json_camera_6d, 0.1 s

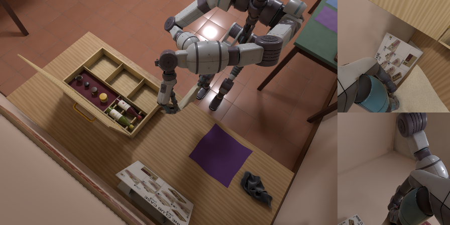R 186 -165 1269, -33 93 -14, 33 -2 -94, 0, tips 20 52 151, 30 68 154, 6 67 153. L 27 -30 1113, 47 49 73, 51 -83 23, 0, tips 21 -50 152, 30 -69 154, 6 -67 153. Base. Camera 2197, 8 -40 -91
{"right": {"position": [0.186, -0.165, 1.269], "rotation": [0.886, 0.357, 0.297, 0.326, -0.025, -0.945], "gripper": 0.000, "thumb": [0.020, 0.052, 0.151], "index": [0.030, 0.068, 0.154], "middle": [0.006, 0.067, 0.153]}, "left": {"position": [0.027, -0.030, 1.113], "rotation": [-0.720, -0.267, 0.641, 0.512, -0.827, 0.231], "gripper": 0.000, "thumb": [0.021, -0.050, 0.152], "index": [0.030, -0.069, 0.154], "middle": [0.006, -0.067, 0.153]}, "base": [0.000, 0.000, 0.000]}

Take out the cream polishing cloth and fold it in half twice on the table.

{"right": {"position": [0.183, -0.170, 1.283], "rotation": [0.926, 0.291, 0.241, 0.258, -0.022, -0.966], "gripper": 0.000, "thumb": [0.023, 0.057, 0.150], "index": [0.030, 0.062, 0.152], "middle": [0.006, 0.067, 0.153]}, "left": {"position": [0.023, -0.024, 1.142], "rotation": [-0.714, -0.264, 0.648, 0.495, -0.845, 0.201], "gripper": 0.000, "thumb": [0.023, -0.059, 0.149], "index": [0.030, -0.061, 0.151], "middle": [0.006, -0.067, 0.153]}, "base": [0.000, 0.000, 0.000]}
